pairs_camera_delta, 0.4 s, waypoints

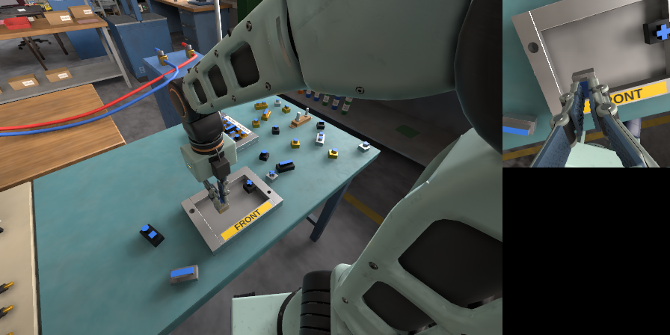R -82 80 522, 2 69 72, 78 -46 42, 8. Base. Camera 542, 0 -69 -72

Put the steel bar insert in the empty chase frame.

position x=-3 y=+7 z=+7 rotation rx=-0.2 ry=-0.8 rz=-0.1 grip=-8
